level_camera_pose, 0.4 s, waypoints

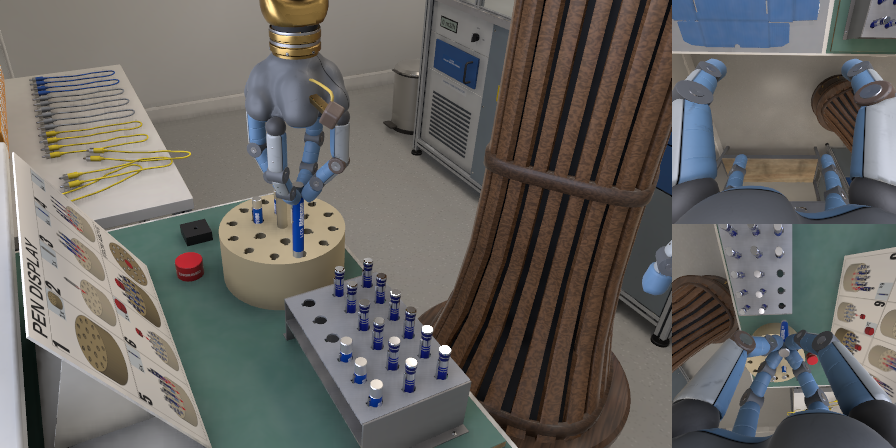R -46 399 685, -1 100 -1, -93 0 36, 11, tips 0 -15 178, 16 0 178, 0 16 178, -15 0 178. L 396 333 382, 0 100 0, -95 0 32, 195, tips 0 110 179, 110 0 179, 0 -110 179, -110 0 179. Camera 1482, 1 56 83, 100 -1 0
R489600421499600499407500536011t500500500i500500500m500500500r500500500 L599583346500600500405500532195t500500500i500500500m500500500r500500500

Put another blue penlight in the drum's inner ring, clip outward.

R472605451500600500403500523000t500506497i491500495m499491495r510500494
